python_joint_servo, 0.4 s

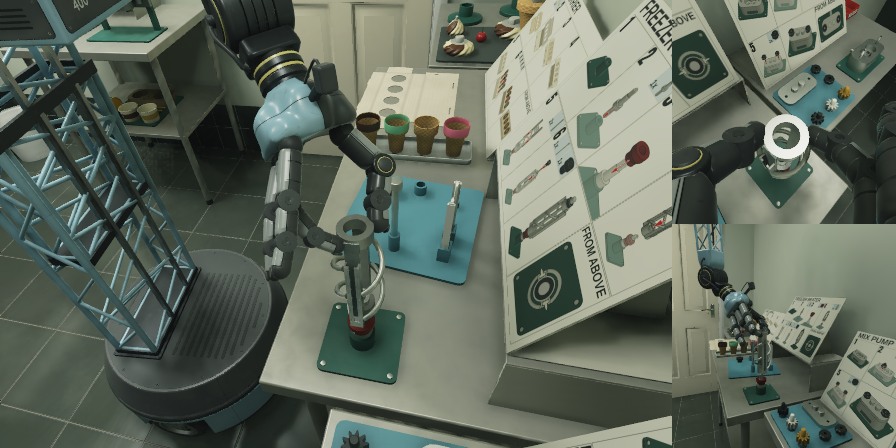R joints 23 44 0 132 31 -46 87, 607 -344 254, 47 -61 -65, -79 -62 1, 34, tips 0 -28 175, 30 101 174, 0 30 178, -30 99 175. Torso joints 741. Camera 655 -671 588, -15 69 -71, 99 13 -8
arm.servo_j([0.400, 0.770, 0.001, 2.304, 0.546, -0.811, 1.512])
arm.gripper.move(0.034)
arm.move_thumb(0.000, -0.028, 0.175)
arm.move_index(0.030, 0.101, 0.174)
arm.move_middle(0.000, 0.030, 0.178)
arm.move_ring(-0.030, 0.099, 0.175)
torso.move(0.741)

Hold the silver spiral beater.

arm.servo_j([0.397, 0.776, 0.003, 2.307, 0.547, -0.821, 1.515])
arm.gripper.move(0.019)
arm.move_thumb(0.000, 0.001, 0.163)
arm.move_index(0.030, 0.107, 0.170)
arm.move_middle(0.000, -0.014, 0.158)
